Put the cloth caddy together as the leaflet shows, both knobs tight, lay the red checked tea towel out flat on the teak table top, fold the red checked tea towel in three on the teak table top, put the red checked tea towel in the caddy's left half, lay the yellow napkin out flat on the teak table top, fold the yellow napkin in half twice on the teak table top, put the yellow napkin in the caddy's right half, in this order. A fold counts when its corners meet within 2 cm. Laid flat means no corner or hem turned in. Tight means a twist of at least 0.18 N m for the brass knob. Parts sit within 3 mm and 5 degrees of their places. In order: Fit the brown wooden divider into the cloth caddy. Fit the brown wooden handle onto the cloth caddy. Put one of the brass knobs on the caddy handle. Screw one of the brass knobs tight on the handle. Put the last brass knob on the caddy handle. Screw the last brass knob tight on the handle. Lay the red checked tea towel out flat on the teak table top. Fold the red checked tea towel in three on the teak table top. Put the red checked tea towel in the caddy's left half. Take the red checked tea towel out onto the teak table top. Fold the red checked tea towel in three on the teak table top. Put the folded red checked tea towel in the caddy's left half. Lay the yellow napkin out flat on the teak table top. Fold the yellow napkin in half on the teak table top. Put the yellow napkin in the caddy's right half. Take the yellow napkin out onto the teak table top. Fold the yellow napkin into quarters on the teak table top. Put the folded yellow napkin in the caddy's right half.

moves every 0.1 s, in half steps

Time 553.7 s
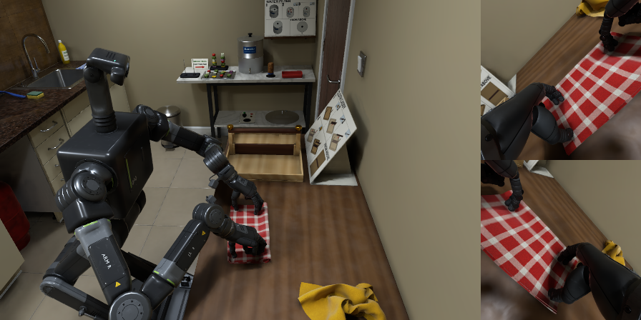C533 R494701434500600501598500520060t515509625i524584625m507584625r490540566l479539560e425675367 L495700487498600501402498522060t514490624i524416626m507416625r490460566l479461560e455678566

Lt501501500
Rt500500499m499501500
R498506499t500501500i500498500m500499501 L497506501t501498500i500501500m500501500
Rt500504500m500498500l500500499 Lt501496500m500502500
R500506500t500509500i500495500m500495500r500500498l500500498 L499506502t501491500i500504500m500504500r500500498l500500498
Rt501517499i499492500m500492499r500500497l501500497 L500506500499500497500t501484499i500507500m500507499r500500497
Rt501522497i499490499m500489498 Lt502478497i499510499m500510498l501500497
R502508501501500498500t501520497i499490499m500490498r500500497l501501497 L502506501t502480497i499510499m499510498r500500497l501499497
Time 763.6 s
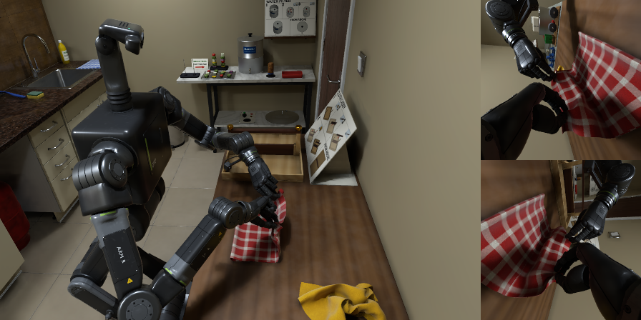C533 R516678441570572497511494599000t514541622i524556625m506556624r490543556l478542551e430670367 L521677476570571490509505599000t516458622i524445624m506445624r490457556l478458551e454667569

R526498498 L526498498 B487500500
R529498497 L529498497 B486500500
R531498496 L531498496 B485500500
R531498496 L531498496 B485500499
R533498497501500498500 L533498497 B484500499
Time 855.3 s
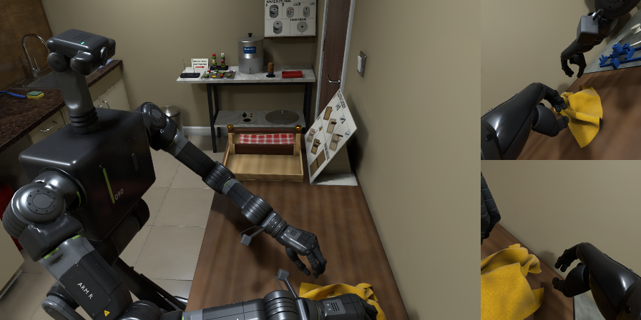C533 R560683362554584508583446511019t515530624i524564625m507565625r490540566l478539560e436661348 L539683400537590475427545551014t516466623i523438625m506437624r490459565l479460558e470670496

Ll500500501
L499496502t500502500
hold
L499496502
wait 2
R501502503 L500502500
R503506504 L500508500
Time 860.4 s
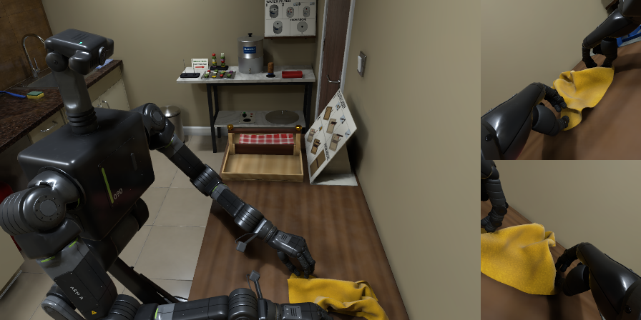C533 R538701368549587501587451497011t516538621i524564625m507564625r490540566l478539560e416681365 L535699413538590478421544543016t516466623i523435625m506436626r490460566l478461559e458677503

R461532506500506509500t499464504 L492518525505494503500t494524502
R461534506500508509500t499463504 L494520524504494505500t494524502
R459534506500508509500t499462504 L494520524503494504500t494525502
R458536507500506509500t499461504 L493520526t494525502
R459536506499506511500 L492520525505496503500t493526502
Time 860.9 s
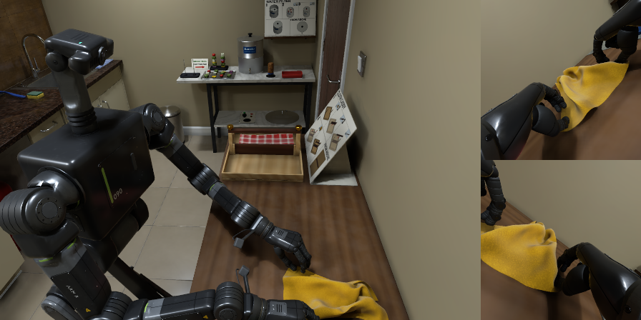C533 R530701370548588498587452492011t516538622i524564625m507564625r490540566l478539560e409684370 L533699418538590479419543540017t516468624i523435625m506436626r490460566l478461559e455678506

R459538506499508511500t499460503 L492520525505494503500
R458538507499508511500t499459503 L492522523t493526502
R456538506499506511500t499457502 L492522523503494504500t493527501
R457536505501506512500t499482504m500499500 L493522526
R457538505501506512500t499494502i500497499m500497499r500500497l501500498 L493522526505494503500t493527501
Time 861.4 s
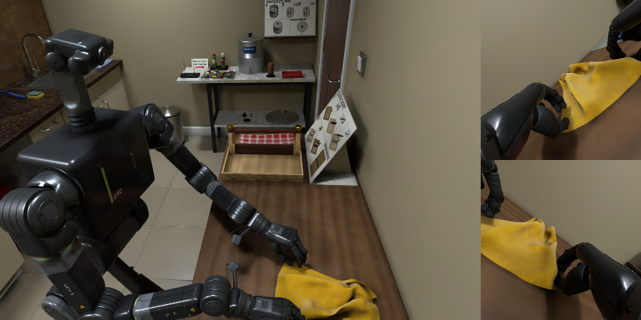C533 R521702371545589496588455487008t517541620i524564625m507564625r490540566l478539560e402687375 L531699422537591481417542537019t516469624i523435625m506436626r490460566l478461559e453679508

R463534506500506509500t499498501i499496499m500496499 L492520523505496503500
R475526505499506506500r500500497l501501497 L495520518505496503500
R483518502t498488505r500500497l501500497 L495520513
R487518500t498486506r500500497 L496518512504496502500
R488518501500502504500t498485506i500500501m500499500r500500497l500500498 L497518510
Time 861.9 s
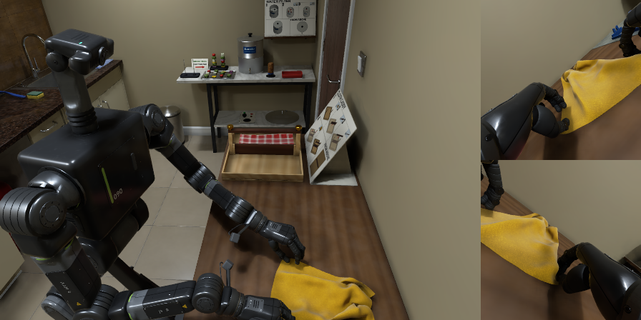C533 R516703372543590494589456485000t517549618i523562624m507562624r490540561l479539555e397688379 L530699425538591483416541535021t515471624i523435625m506436626r490460566l478461559e451679510

Rt498484506r500501498
Rr500501500 Lt494524502
Rr500501501l500500501
Rr500500502l500500502 Lt494523501
R498518499t498483507i501500500m500499501r500500502l500500502
R498514499r500499502l500500502 L500520509t494522501
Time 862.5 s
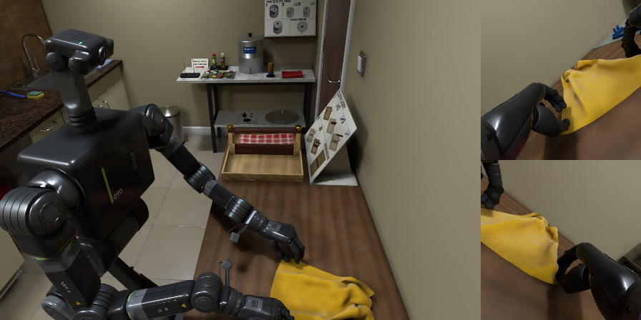C533 R515703372543590494588456484000t517549618i523562625m507563625r490541562l479540556e396688380 L530698425538591483416541535021t515471624i523435625m506436626r490460566l478461559e451679510

R497512496501500507500r500500502l500500502e500500482
R497508496i500499500m500499500e502498474 L502518510503500504500t494521501
R498506495t498484506m500498500r500500502e500498473 L502518510
R498504495t498485505e501498476 L501518512505500503500t494521501
R497502496500500504500i500499500e501498476 Lt494520501
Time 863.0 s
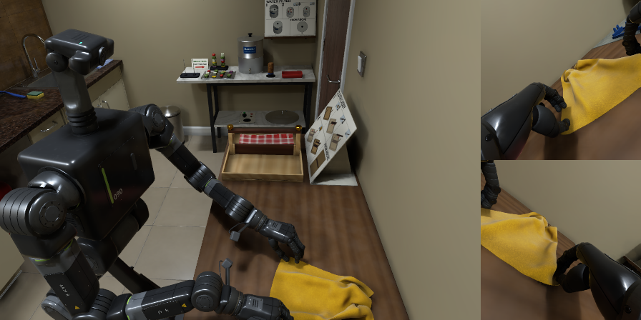C533 R515702372542591494589458484000t517546620i524561625m507561626r490541565l479540558e397688375 L530698426537592483416540535021t516472624i523435625m506436626r490460566l478461559e451679511

R497500496t498488504i500499500e503496477 L499516511
R500498496m500499500l500500501e503496477 L499516511504498502500t493519501
Ri500499500
L501516507t493518501
Rt498487502i500504500m500505500r500500501 L501516507504500502500
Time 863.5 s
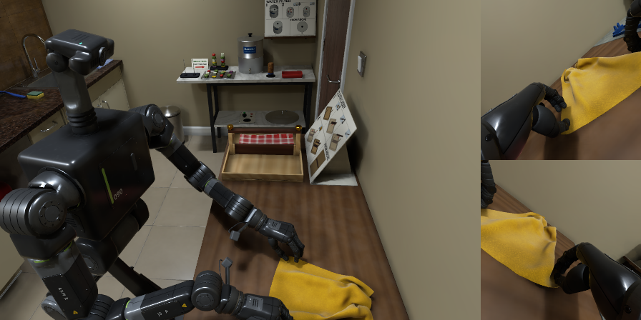C533 R515701371540591494590459484004t517540622i524560625m507559626r490540565l478540559e397688371 L529698427536592484415540535021t516472624i523435625m506436626r490460566l478461559e451679511

Rt498485503 Lt493517501
Rt498483503
Rt498483503
Rt498483503 Lt493516501
Rt498483503
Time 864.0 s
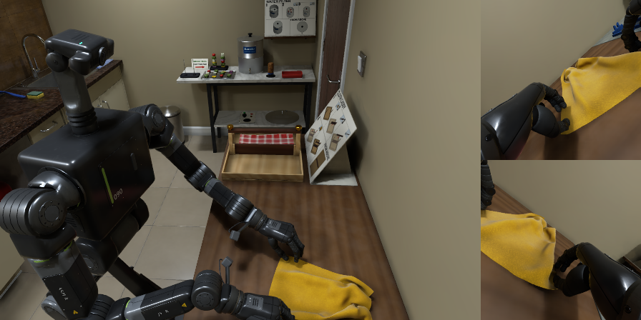C533 R515700371541591494590459484015t516534623i524564625m507564626r490540566l478540559e398688371 L529699427536592485415539535021t515471624i523435625m506436626r490460566l478461559e451679511

Rt498482503 L502514505
Rt498482502
R498512499t498482502e499498488 L502510505t493515502
R498512499t498481502e499496479 L502508505
R499510497e499496477 L500506504t493514502
L500506504t494513501
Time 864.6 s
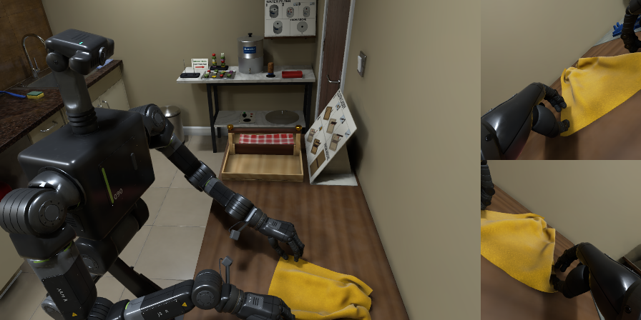C533 R515700371541591494590459484019t515530623i524564625m507565626r490540566l478540559e398687368 L529698427536592485415539536023t513473625i523435625m506436626r490460566l478461559e451679511

Rt499483503 Lt496511501
hold
Lt498509501
hold
Lt499508500
Lt499507500
hold
Lt500506501
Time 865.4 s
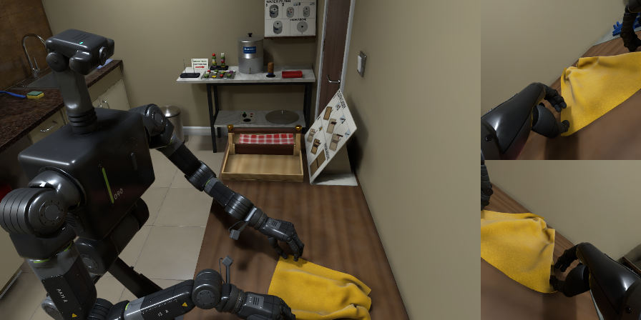C533 R515699371541591494590459484020t515529625i524564625m507565626r490540566l478540559e398687367 L529698427536592485415539536023t513474624i523435625m506436626r490460566l478461559e451679512

Lt500505501
R496512498e498498487 L502506501
R496508498 Lt500504501
R498508499t499484501e500496487 L503504499t500504501
Rt499486501 Lt501503501
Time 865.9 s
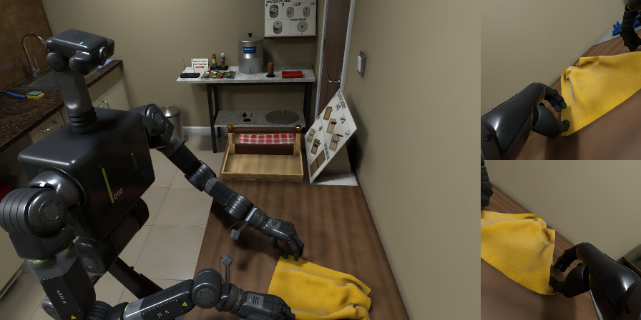C533 R515699371541591494590459484024t514526625i524564625m507565626r490540566l478540559e398686365 L529698428536592486415538536023t514474625i523435625m506436626r490460566l478461559e451679512

hold
Rt499489501 Lt501502500
Rt499490501 Lt501501500
R498512499501500503500t500490501
Rt500491501 Lt501500500
Rt500491501 L501504498
Rt500492501 Lt502499500 B497501501
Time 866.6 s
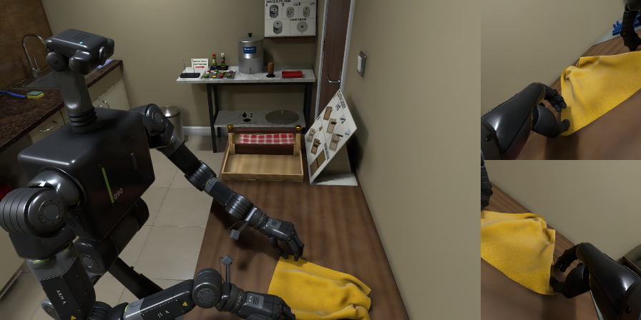C533 R515699371540592494590460484023t514526625i524564625m507565626r490540566l478540559e399686364 L529698428536592486415538536022t514473624i523435625m506436626r490460566l478461559e451678512

B489504506
Rt501492501 B477509512
Lt500502501 B465514518
Rt505489502 Lt499504501 B455518522
Rt505489502 Lt498504501 B447520526
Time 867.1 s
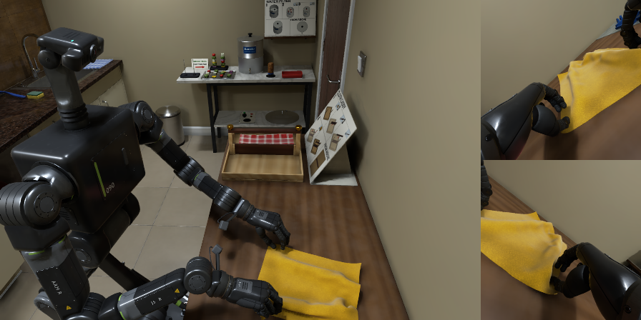C533 R506699386540592496591460488020t513529624i524564625m507565626r490540566l478540559e390686374 L518699443536592488413538532018t517468624i523435625m506436626r490460566l478461559e435679524

R495506504t505490502 Lt498504501 B443521528
Lt498504501 B441522529
Lt498504501 B443521528
B448519526
Lt499504501 B455517523
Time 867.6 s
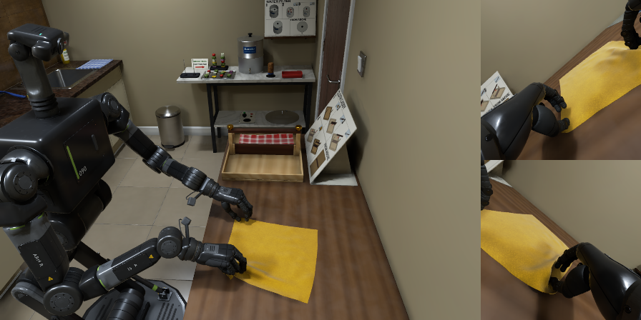C533 R483699418540592500592460498022t516527625i524564625m507565626r490540566l478540559e370686393 L489698476538592491410539522020t515470625i523435625m506436626r490460566l478461559e399679547

B464514518
Rt501493501 B474510512
Rt501494501 B486506507
Lt499503500
Rt501495501
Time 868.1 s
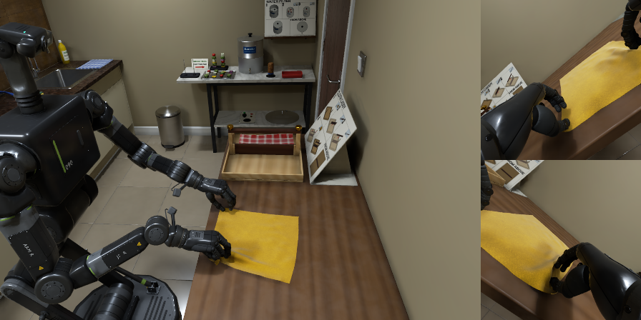C533 R474699430540592502592460502023t516527625i524564625m507565626r490540566l478540559e362686400 L477698488538592493410539518021t515472625i523435625m506436626r490460566l478461559e385679555

Lt500502500
Rt499496501
Rt499496501 Lt501501500
Rt498496501 Lt501501500
Rt498496501
